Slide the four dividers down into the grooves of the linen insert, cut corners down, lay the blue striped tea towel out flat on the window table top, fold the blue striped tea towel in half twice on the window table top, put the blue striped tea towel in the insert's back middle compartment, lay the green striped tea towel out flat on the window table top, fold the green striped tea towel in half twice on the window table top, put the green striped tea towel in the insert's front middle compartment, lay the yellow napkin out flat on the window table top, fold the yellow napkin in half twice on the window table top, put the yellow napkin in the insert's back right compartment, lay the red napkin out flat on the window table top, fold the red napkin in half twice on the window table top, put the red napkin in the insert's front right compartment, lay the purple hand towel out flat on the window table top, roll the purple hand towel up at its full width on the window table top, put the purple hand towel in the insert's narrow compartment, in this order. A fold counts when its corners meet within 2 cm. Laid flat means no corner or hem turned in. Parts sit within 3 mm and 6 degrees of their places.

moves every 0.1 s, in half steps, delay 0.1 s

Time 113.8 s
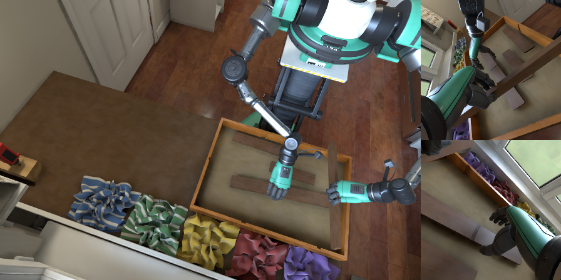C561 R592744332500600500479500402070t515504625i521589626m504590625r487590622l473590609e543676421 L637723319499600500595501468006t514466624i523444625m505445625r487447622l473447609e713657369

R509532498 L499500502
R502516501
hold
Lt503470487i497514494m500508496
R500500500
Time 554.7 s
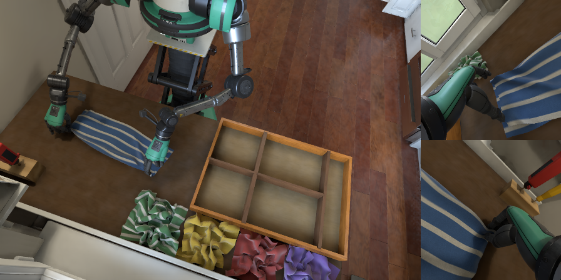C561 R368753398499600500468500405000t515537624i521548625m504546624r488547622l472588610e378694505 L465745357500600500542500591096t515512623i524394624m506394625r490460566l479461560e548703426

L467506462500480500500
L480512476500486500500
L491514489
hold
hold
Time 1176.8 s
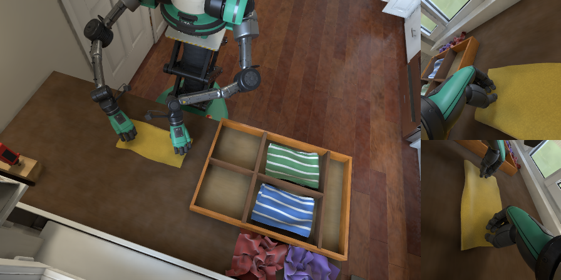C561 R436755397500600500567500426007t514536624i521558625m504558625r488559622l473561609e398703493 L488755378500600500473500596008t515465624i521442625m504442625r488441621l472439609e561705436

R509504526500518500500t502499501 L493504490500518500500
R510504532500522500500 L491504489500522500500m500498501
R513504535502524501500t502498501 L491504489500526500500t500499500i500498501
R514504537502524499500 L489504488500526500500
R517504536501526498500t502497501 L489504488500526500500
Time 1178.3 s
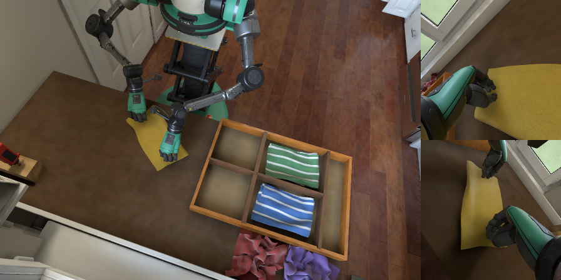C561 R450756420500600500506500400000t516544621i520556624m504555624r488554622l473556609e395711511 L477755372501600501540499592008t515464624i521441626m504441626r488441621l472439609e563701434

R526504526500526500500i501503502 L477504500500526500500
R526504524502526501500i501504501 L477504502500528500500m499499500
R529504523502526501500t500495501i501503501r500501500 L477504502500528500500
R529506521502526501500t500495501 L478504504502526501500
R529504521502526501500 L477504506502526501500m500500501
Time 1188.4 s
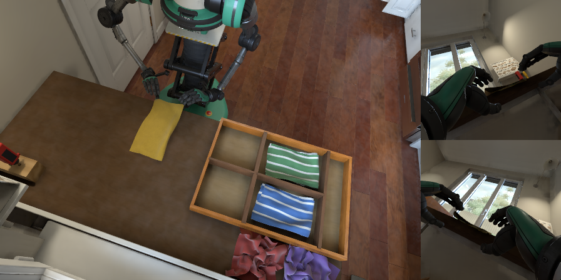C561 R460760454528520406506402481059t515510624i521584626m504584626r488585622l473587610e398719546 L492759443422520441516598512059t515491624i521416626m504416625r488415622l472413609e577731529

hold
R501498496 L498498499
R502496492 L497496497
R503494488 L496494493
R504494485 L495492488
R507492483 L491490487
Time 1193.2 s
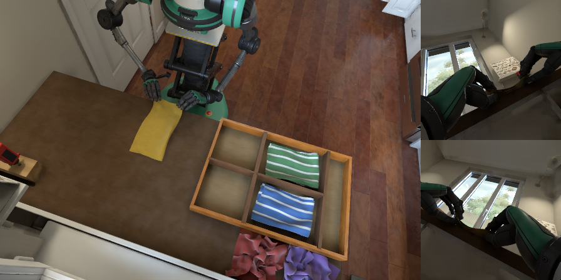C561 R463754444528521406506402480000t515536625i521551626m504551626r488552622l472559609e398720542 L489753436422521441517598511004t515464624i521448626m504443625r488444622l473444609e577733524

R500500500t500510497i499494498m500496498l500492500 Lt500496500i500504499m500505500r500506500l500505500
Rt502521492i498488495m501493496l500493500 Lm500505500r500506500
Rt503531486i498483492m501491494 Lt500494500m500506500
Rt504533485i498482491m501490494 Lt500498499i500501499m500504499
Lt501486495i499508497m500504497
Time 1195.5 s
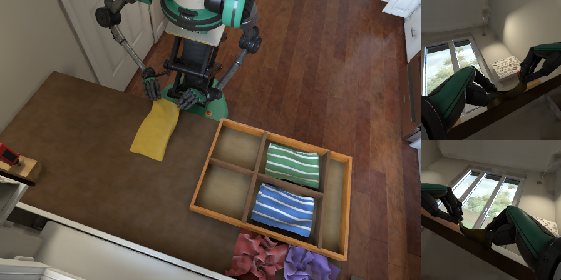C561 R463750443528523407505403477000t515538625i522550626m502550626r488547622l472549609e396718543 L488750436422523442517597515000t516462625i522451625m505450626r487453622l472451609e578732525

R498488499 L500488500
R498488499502500499500 L500488500502500501500
R498488499 L501488498504500499500
R500488500502500499500 L501490498
L500492500
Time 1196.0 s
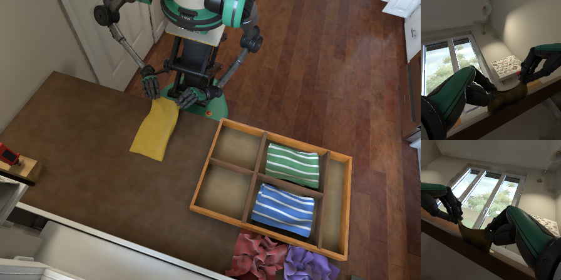C561 R462747443529525407503403475000t515538625i522550626m502550626r488547622l472549609e395716544 L488746435422526443518597518000t516462625i522451625m505450626r487453622l472451609e580731526

R500496500
hold
hold
R498494493504500499500 L498492493504500499500
R495486488509500498500 L497484489509500498500
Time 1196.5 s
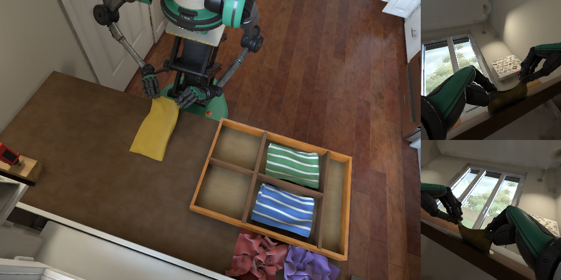C561 R462746443529525408503403474000t515538625i522550626m502550626r488547622l472549609e394715544 L488746435422526443518597518000t516462625i522451625m505450626r487453622l472451609e580731526

R495478482513500498500 L495476482512500495500
R494472477516502496500 L494472476514500494500
R494466471518502495500 L492464469519500493500
R493462467521500493500 L491462466521500493500
R491462464523500492500 L491462464523500492500
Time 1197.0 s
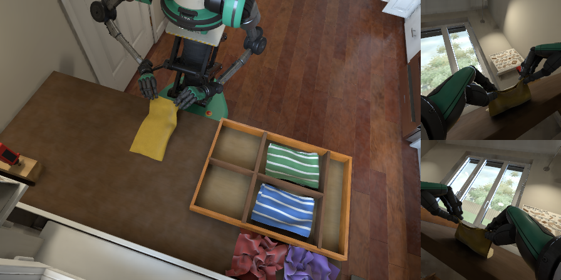C561 R461740437529537412500408461000t515538625i522550626m502550626r488547622l472549609e392712544 L486739429423537447523592531000t516462625i522451625m505450626r487453622l472451609e584730522

R489462466525500493500 L491464464525500493500
R488466463525500493500 L490468462525500493500
R486470461526500491500 L489472459525500493500
R485476458526502491500 L489478457526500491500
R487480459526500491500 L489478457526500491500
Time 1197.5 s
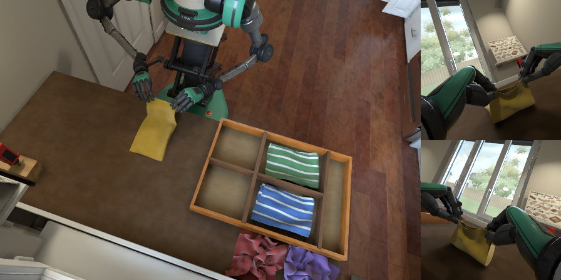C561 R458732428533553422493419442000t515539625i522550626m502550626r488547622l472549609e389709542 L483732419426553458529581550000t516462624i522451625m505449626r487453622l472451609e590729507

R487482459525500493500 L489480457526500491500
R484484460527500493500 L489482457525500493500
R484486460527502491500 L489484459525500493500e510468413
R484488460527500491500 L487486459526500491500e506464414
R487490459526500491500 L487488459524500490500e498462418
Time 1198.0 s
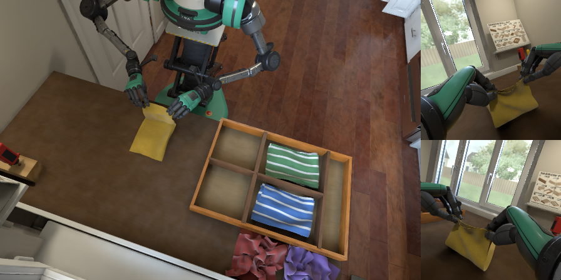C561 R455729417537567436487435425000t515539625i522550626m502550626r488547622l472549609e385703533 L480728409431566471535565567000t516462624i522451625m505449626r487453622l472451609e594723485

R487492459525500493500i497481491 L487490459526500491500
R486498461527500493500 L489496459526500491500
R486502461527500491500 L491502458526500491500
R486506461526502491500 L489508459525500493500
R486510461526502491500 L487510459525500493500
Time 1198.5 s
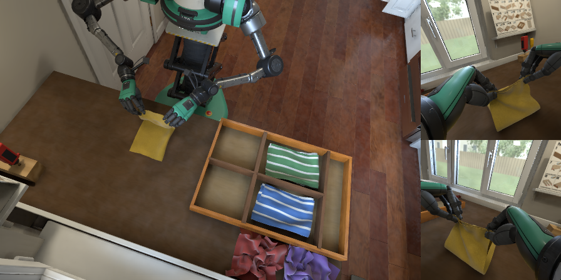C561 R451728407543577452483455412000t516539625i521551626m502550626r488547622l472549609e383694521 L477728399437577488539545580000t516461624i522451625m505449626r487453622l472451609e592714466

R501500502500500500500 L501498502498500499500
R499496498
hold
hold
hold
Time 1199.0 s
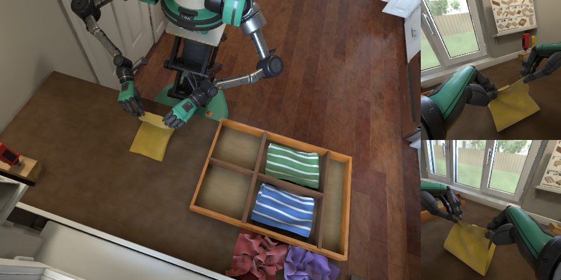C561 R451728407543577453483456412000t516539625i521551626m502550626r488547622l472549609e383692519 L477728398437577489540544581000t516461624i522451625m505449626r487453622l472451609e591713463

hold
hold
hold
hold
hold
R499502498502500499500 L497502495504500499500
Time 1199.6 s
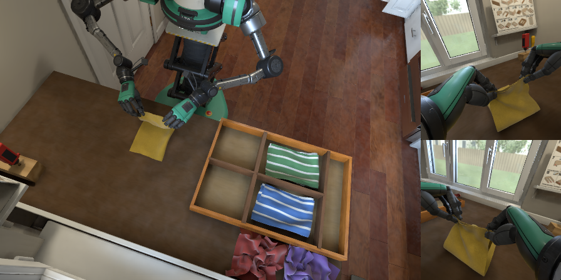C561 R451728406543577453483456412000t516539625i521551626m502550626r488547622l472549609e383692519 L477728398437577489540544581000t516461624i522451625m505449626r487453622l472451609e591713464

R498502493507500498500 L496504491506500500500
R498504487509500496500 L496506484509500498500
R497506482512500495500 L495508482512500495500
R494510477516500496500 L491508479514500494500
R491510473518500497500 L491508474516500494500
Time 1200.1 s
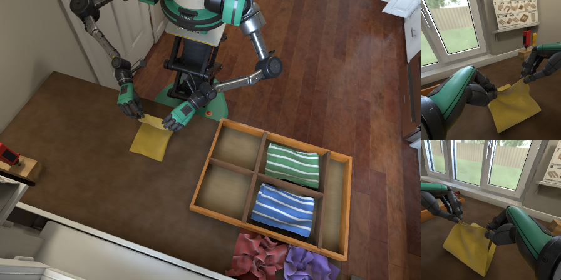C561 R451730404545579458482462409000t516539625i521551626m502550626r488547622l472549609e383690516 L476730395439579494540538583000t516461624i522451625m505449626r487453622l472451609e589711461

R491510473518500495500 L491510473518500495500
R491510473516500494500 L491508473516500494500
R491510473518500495500 L491508474516500494500
R491510473518500495500 L491510474516500494500
R491510473518500495500e513466462 L491512473516500494500
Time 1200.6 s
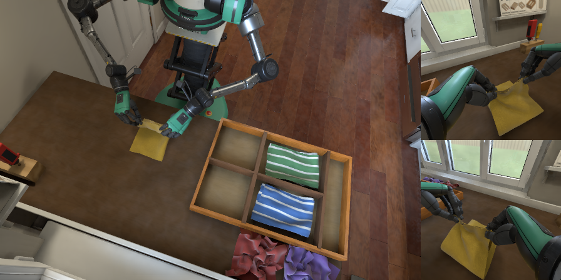C561 R449733398549582471481478405000t516540625i521551626m502550626r488547622l472549609e385684507 L474732389443582506542523588000t516461624i522451625m505449626r487453622l472451609e582709454

R491514473518500495500e515468463 L491514473518498495500
R491514474516500494500e518476466 L491516474518498495500
R491518474516500494500 L490518476516500494500
R491518474516500494500 L492518477514500494500
R492522477516500494500 L493524479514500494500
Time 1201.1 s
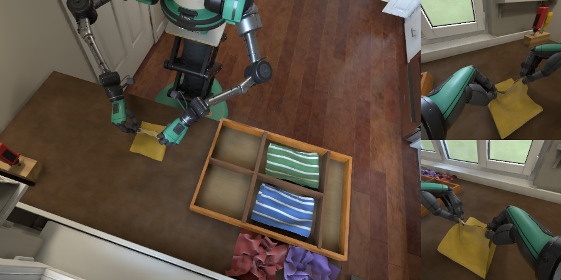C561 R446737391554583484480493402000t516540625i521552626m502550626r488547622l472549609e390677497 L471736382447582519543507590000t516461624i522451625m505449626r487453622l472451609e574707448

R493524479516502496500m503490495 L493524479514500496500
R495526482516502496500 L495524480514500496500
R494526484514500496500 L497524481514500496500
R495524482514500496500 L497526482514498496500
R496522484511500497500 L496522484512498495500
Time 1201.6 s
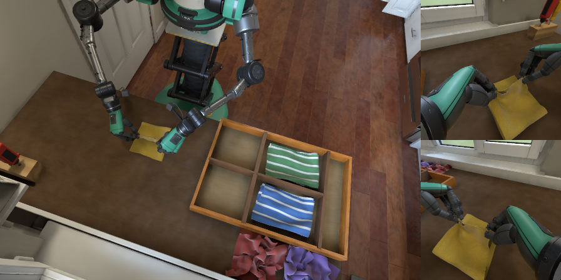C561 R445743386557582495480508402000t516540625i521552626m503550626r488547622l472549609e396681491 L470743377450581530543493590000t516461624i522451625m505450626r487453622l472451609e565705445

R498516487509500496500 L496518486509500496500
R496512491507500498500 L497512489507500496500
R498508493504502499500 L498508493505500497500
hold
hold
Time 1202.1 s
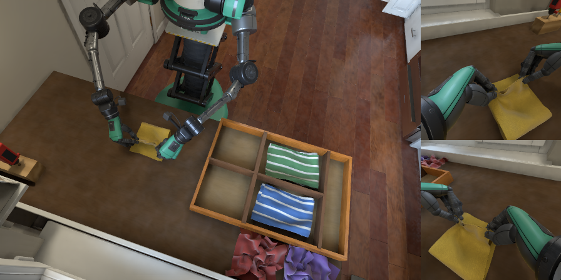C561 R444748383560580501480516403000t517540625i521552626m503550626r488547622l472549609e402684487 L469747374453580537543484589000t516461624i522451625m505450626r487453622l472451609e557703443

R500498500500500500500
hold
L500500500
R500500500
R499504498502500501500 L499504498
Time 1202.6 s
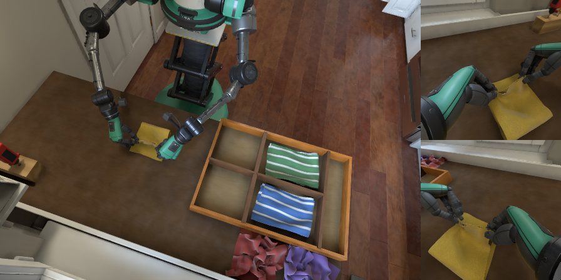C561 R444748383560580502480517403000t517540625i521552626m503550626r488547622l472549609e402684486 L469748374453580537542484589000t516461624i522451625m505450626r487453622l472451609e557703443

R496510493502500499500 L500508494502500499500
R495516488502500499500 L499514487
R495518488504500499500 L500516485504498499500
R496514491504500499500 L499514489
R498510493 L500508492502500499500
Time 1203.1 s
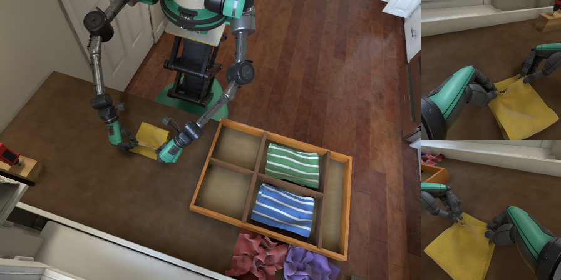C561 R443751381560580504480520404000t517540625i521552626m503550626r488547622l472549609e406686484 L469751372453579539542481589000t516461624i522451625m505450626r487453622l472451609e554703442

hold
R500502500
hold
L500502500
hold
hold
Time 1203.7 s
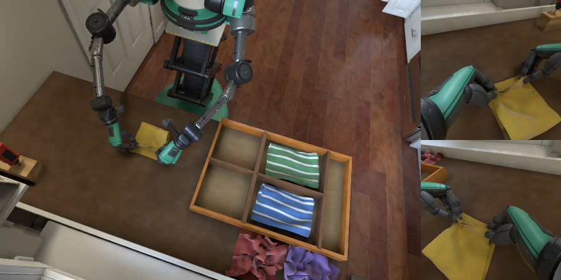C561 R443752380560580504480520404000t517540625i521552626m503550626r488547622l472549609e408687483 L469752371454579539542480589000t516461624i522451625m505450626r487453622l472451609e551702442

hold
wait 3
Rt502526488i498483492m502492495r500502500l500502500 Lt502475489i497514494m499506496r500498500l500498500
Rt500510495i500499499m501503498r499510501l498507501 Lt500491495i499501498m499496498r499489501l499493501
Rt499491499i500511500m500515499r500515501l499518501 Lt499509499i498486500m499486500r499478502l499482501
Rt498484500i500515500m500517499r500516500l500519500 Lt498516501i497482501m500482501r500485500l500480500
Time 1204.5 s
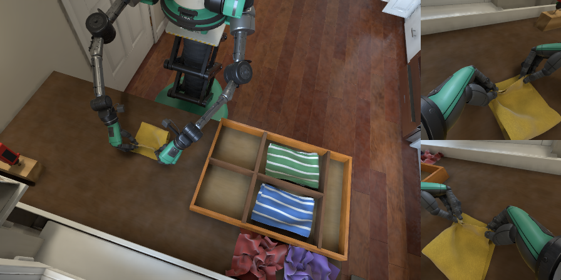C561 R443752380560580504480520404000t517541624i521554626m504552626r487550622l472552609e408687483 L469752371454579539542480589000t517460624i526451625m504449625r487450622l472448609e551702442

Rt498481501i499517500m500514500r500512500l501514499 L502500501t499518502i497482500m500486501r501489499l501487499
Rt499490501i500508499r501508499l500508499 Lt500509501i498490500r501488499l501494499
Rt500497500m500502500r501510500l500506499 Li499497499r501489499l500497500
Rr500511500l500506500 Lr500490500
Rr500510501 Ll500498500
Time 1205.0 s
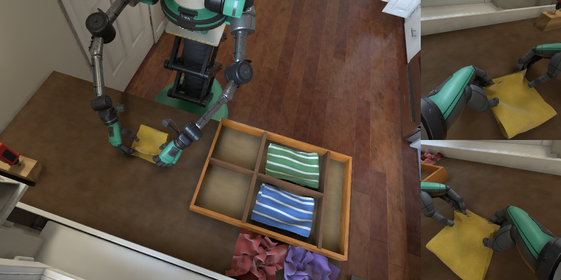C561 R443752380560580504480520404031t515524624i521570625m504570625r488567620l473571609e408687483 L469751371454580539542480589031t515476624i521430625m504431625r489430620l473429609e551702442

Rr499508501
Rr499505501l499501500 Lr499498501
Rl499500500 Lr499499501
Rr499504502l499499500 Lr499500502l500501500
Rr499503502l499498500 Lr499500502
R497502497r498503502l499498500 L501500498
R491496495r498503502l500498500 L504496495r499500501
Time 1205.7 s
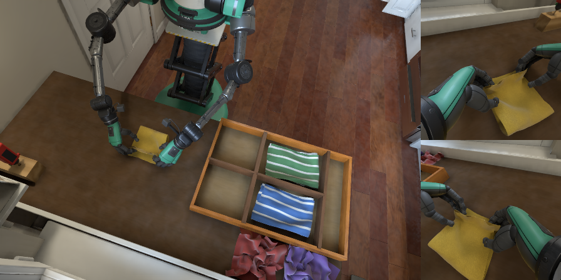C561 R443752380560580504480520404031t515524624i521570625m504569625r488571621l473574609e407687483 L469751371454580539542481589030t515476624i521431625m504430625r488428622l473428609e552702442

R485488494 L507488490r499501500
R481480495 L512480487500500500500r499501500
R478470498496500501500r500499500 L516472488498500501500r500502499
R474464503493498502500r501496499 L520466487493500502500
R476460506491498502500e468480518 L526462489491500504500
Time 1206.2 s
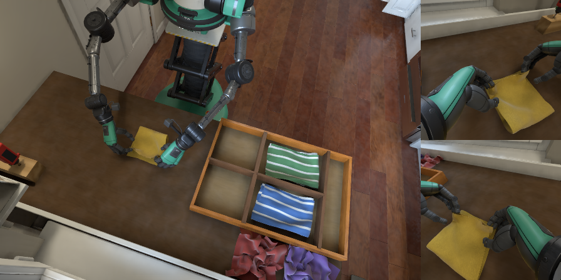C561 R438747379560580503480518404031t515524624i521570625m504569625r486573623l473572609e406686483 L472747368454580538542482589030t515476624i521431625m504430625r487429622l473428609e552700441

R477462508489500503500e465478521 L529462492489500503500
R480466511486500504500e461480528 L532466497488500505500
R485464517484500504500 L533464501486500506500
R487468523484500506500 L536466506484500506500e561506513
R487466523482500505500 L535466508482500505500e562502516
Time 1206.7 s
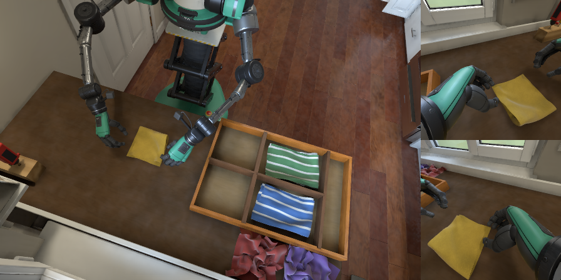C561 R433737382556582492480505402031t515524624i521570625m504569625r487570622l473572609e395680492 L481736367450582527542495591030t515476624i521431625m504430625r487430621l473428609e567701443

R490472522482500505500 L533470509482502505500
R490478520486500504500 L527478508486502506500
R494480515489500503500 L519482505490500506500
R495486511493500502500 L513488504493500504500
R496492507496498501500 L508492502
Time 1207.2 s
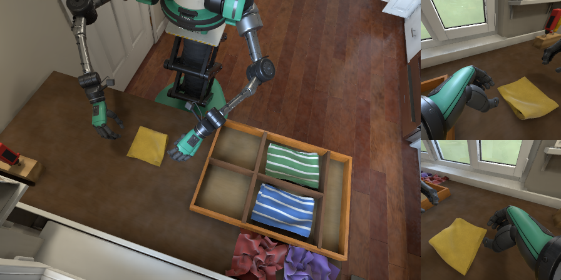C561 R431732386553583482480492402031t515524624i521570625m504569625r487570622l473572609e389677498 L486731368447583518542508590030t515476624i521431625m504430625r487430621l473428609e576702446

hold
L500498500500500500500
hold
hold
Re499508502
Re502526507
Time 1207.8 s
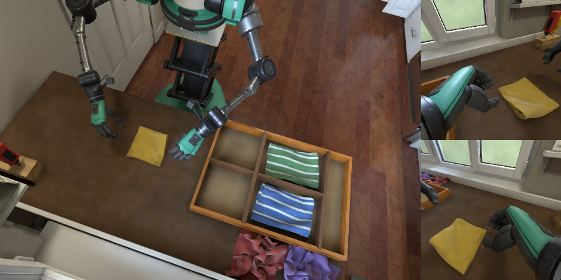C561 R430731386553583482481491402031t515524624i521570625m504569625r487570622l473572609e388677500 L487730368446583517542509590030t515476624i521431625m504430625r487430621l473428609e577702447

Re504542509
R500498500e507546510
Re510548509
Re512548508
Re517550507
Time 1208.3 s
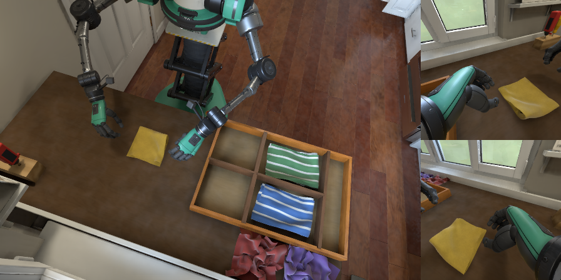C561 R430731386553583482481491402031t515524624i521570625m504569625r487570622l473572609e389687502 L487730368446583517542509590030t515476624i521431625m504430625r487430621l473428609e577702447

Re519550505
Re524548505
Re526548503
Re530548502
Re529544500
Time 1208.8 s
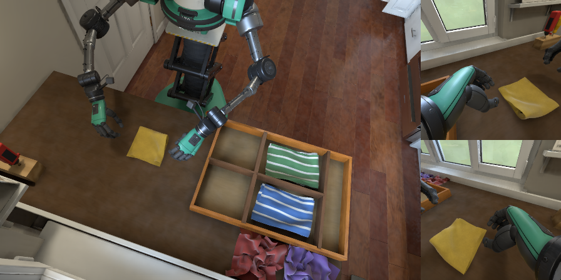C561 R430731387553583482481491402031t515524624i521570625m504569625r487570622l473572609e396702503 L487730368446583517542509590030t515476624i521431625m504430625r487430621l473428609e577702447

hold
hold
hold
hold
hold
R499498510497500503500t500495500i500505500m500505500r500505500l500505500 L493502504497500495500t500505500i500495500m500495500r500495500l500495500
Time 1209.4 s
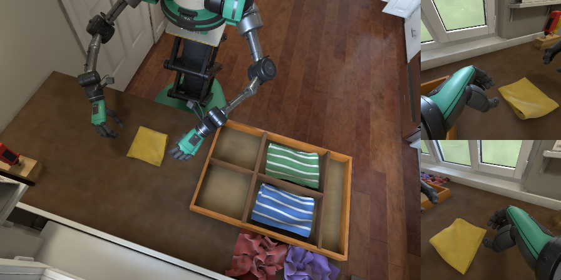C561 R430731387553583482481491402031t515524624i521570625m504569625r487570622l473572609e398705503 L487730368446583517542509590030t515476624i521431625m504430625r487430621l473428609e577702446

R498498520491500508500t500489500i500511500m500511500r500511500l500508500 L485504508496498493500t500510500i500489500m500489500r500489500l500489500
R498496535488498511500t500486500i500513500m500514500r500512500l500513500 L476504512495496488500t500515500i500485500m500485500r500487500l500485500
R500496546485496515500t500490500r500509500l500510500 L468506516496496484500t500517500i500484500m500484500r500485500l500485499
R499496554481494517500 L459510520495496480500t500518500i500484500m500483500r500483500l500487497
R500496560479494521500m500501500 L454512522494494477500t500516500i500483500m500483500r501485500l500488495
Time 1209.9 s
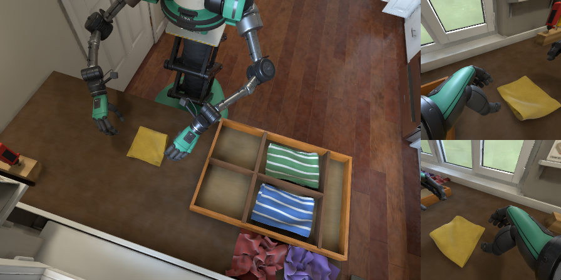C561 R429730393547585476483482403057t515511624i521583625m504583625r487583622l473586609e394706510 L483732370453587513541508591062t515491625i521414625m504414626r487415622l473411609e575702446

R499494562479494521500 L451510526493494475500t500515499i500488500m500485500r501488500l500490495
R501494563479494521500 L452508524493494475500r500493500l499493496
R501494561479494521500 L452508522492494477500i500497499r500494500l499495497
R501496561479494521500 L453512520492494477500r500495500
R504498559478494519500 L455514520492494477500r500497500
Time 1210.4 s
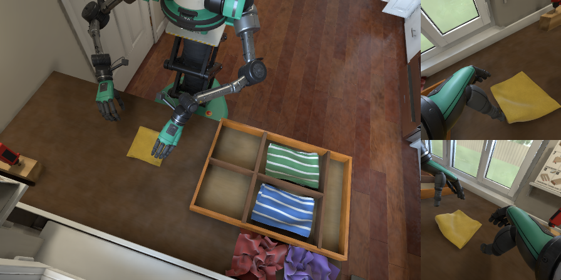C561 R429729408531587461493461408060t515509624i521584625m504584625r487584622l473587609e387706529 L471735375472596506538505592096t515511623i521397625m504394626r488396622l473400605e565701442

R510502561476496518500 L457514519494494477500i500497499e446490491
R514508560473498515500 L464514517495496482500e454488493
R517514559470500510500 L471512515496496484500
R519518557471500506500 L477514514498496487500
R517520557469502506500 L480512513497496489500
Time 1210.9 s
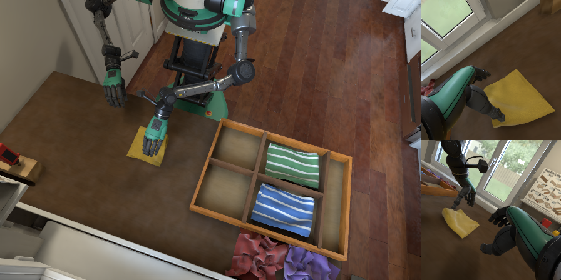C561 R431730422520579442502441420060t515509624i521584625m504584625r487585622l473587609e389707549 L462739379489599500534504594096t515512623i521394624m504394626r488393622l473399604e553700441

R518522555469502506500 L482512512496498491500
R517524557470504504500 L485514510498498491500
R519526557470504504500 L490516507498498493500
R520528560470504504500 L490520507498498493500
R522530562470506504500 L495524505
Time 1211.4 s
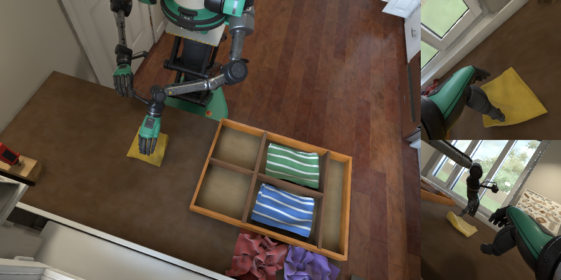C561 R435734437515561423504421438060t515509624i521584625m504584625r487585622l473587609e411720571 L458743382497600498532503595096t515512623i521394624m504394626r488393622l473399604e546700441

R524530563470506502500 L496524501
R522526554475504501500 L500520500
R518522540479504500500 L500518500
R513518529484502499500 L500512500
R511512520490502499500 L500510500
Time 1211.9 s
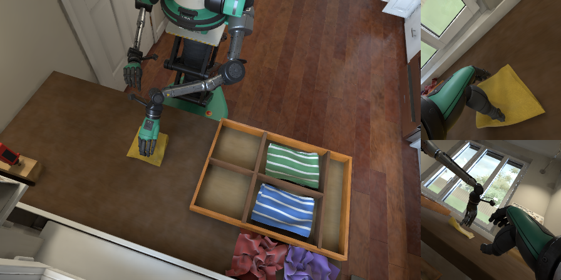C561 R441740451510540409504408460060t515509624i521584625m504584625r487585622l473587609e440723585 L457749383499600498532503595096t515512623i521394624m504394626r488393622l473399604e544702442

R506504510
R503502503498500499500
R500500500
hold
L499500502
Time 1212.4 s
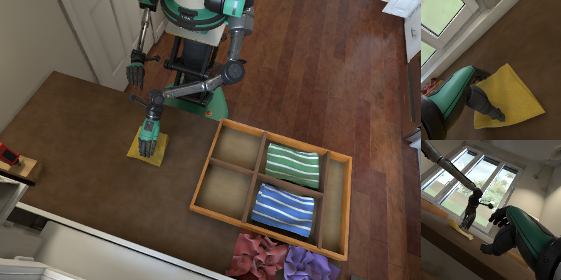C561 R442741453510537408504407463060t515509624i521584625m504584625r487585622l473587609e441722586 L457750383499600497532503595096t515512623i521394624m504394626r488393622l473399604e544702443

L498508501
L497516503
L497520503
L496518501502500501500
L496510501
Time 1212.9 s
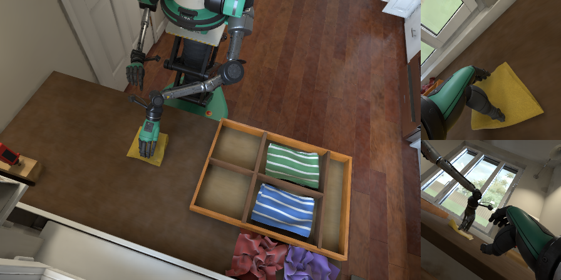C561 R442741453510537408504407463060t515509624i521584625m504584625r487585622l473587609e441722586 L456753383499600498532502595096t515512623i521394624m504394626r488393622l473399604e543703443

hold
L502500501
hold
hold
hold
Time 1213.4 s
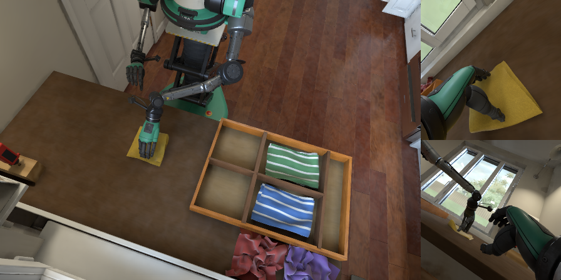C561 R442741453510537408504407463060t515509624i521584625m504584625r487585622l473587609e441722586 L456754383499600498532502595096t515512623i521394624m504394626r488393622l473399604e542703444

L500500500
L500502500
L500504500
L500506500
L500506500
L500508500
Lm501499499
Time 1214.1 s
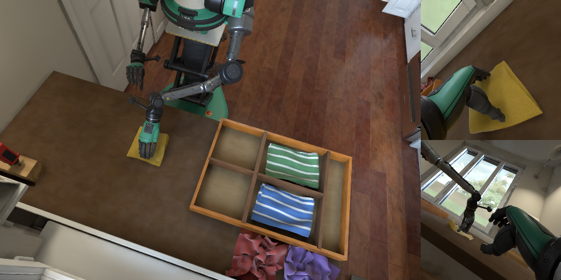C561 R442741453510537408504407463060t515509624i521584625m504584625r487585622l473587609e441722586 L456755383499600498532502595096t515512623i521394624m504394626r488393622l473399604e542703444

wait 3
Lm500500501
hold
L501506504501504498500
L502506507501508498500
L505506512500512500500
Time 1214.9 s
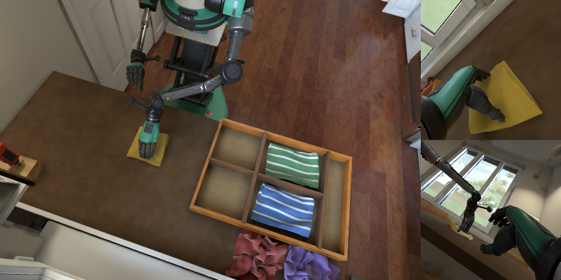C561 R442741453510537408504407463060t515509624i521584625m504584625r487585622l473587609e441723586 L456755383499600498532502595096t515513623i521394624m504393625r488393622l473399604e542703444

L506506516502516501500
L509506521502520501500t500499500
L510506524502524501500
R500500500 L511506526501528498500m501503501
L511508528501528498500
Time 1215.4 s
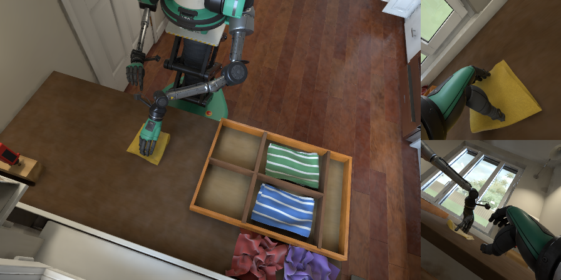C561 R442741453510537408504407463060t515509624i521584625m504584625r487585622l473587609e441722586 L457755387499600498546502589096t516511623i521394624m504392625r488393622l473399604e548704444

L511506528502528501500
L511506528502528501500t500501500m500504501
L509508527502528501500
L509508527502526501500t500501499
L511506528502526499500m501504500
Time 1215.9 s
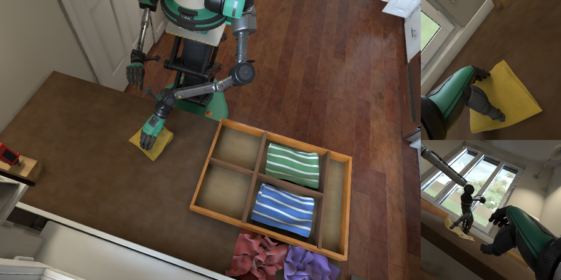C561 R442741453510537408504407463060t515509624i521584625m504584625r487585622l473587609e441722586 L459755394499600498566502575096t515512623i521394624m504392625r488393622l473399604e556705444

L511508528502528499500t500500499
L509506527502528501500t500499500
L508506529502528501500t500498501m501504501
L510506530502528499500t501497501
L511508528502528499500t501497501
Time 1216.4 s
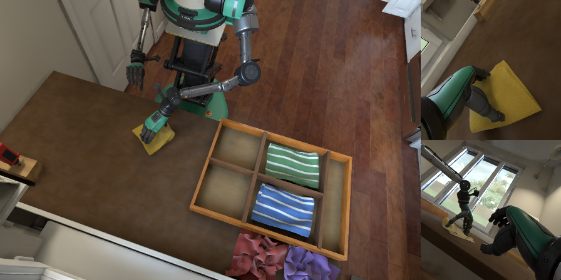C561 R442741453510537408504407463060t515509624i521584625m504584625r487585622l473587609e441722586 L461755400498600498582503557096t515511623i521394624m504394625r488393622l473399604e562705444

L511508528502528499500t501497501
L509508527502528499500t501499500m500502501
L509508527502528501500
L511508528502526501500m501501501
L510508530502526499500t502501500
